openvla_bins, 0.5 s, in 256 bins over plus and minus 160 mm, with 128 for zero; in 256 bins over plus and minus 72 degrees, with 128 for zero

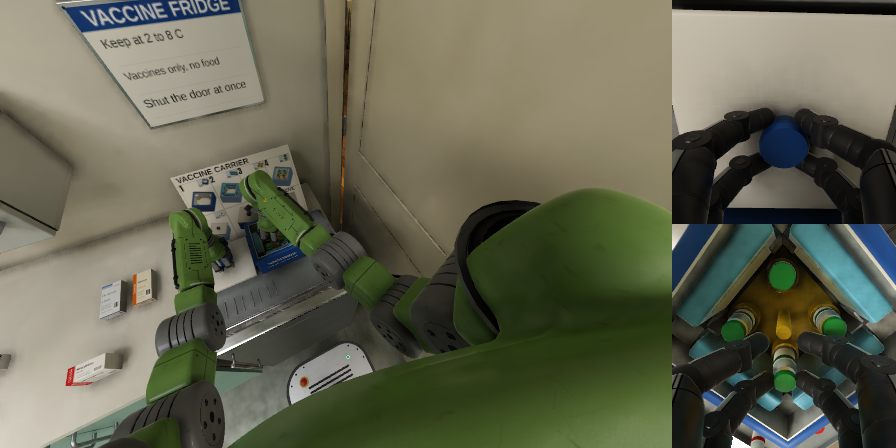R -211 42 819, 0 56 83, 33 -78 53, 20, tips 18 -18 146, 18 18 147, -18 16 150, -18 -15 150. L -408 139 830, 0 56 83, -43 -75 50, 14, tips 19 15 146, 18 -15 146, -18 -15 146, -18 15 146. Base. Camera 1660, 0 -56 -83

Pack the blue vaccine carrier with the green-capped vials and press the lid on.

128 132 134 128 128 128 41 128 128 128 128 128 128 128 128 128 128 128 128 128 128 128 128 128 128 0 128 119 123 128 139 120 128 139 121 128 116 120 128 128 128
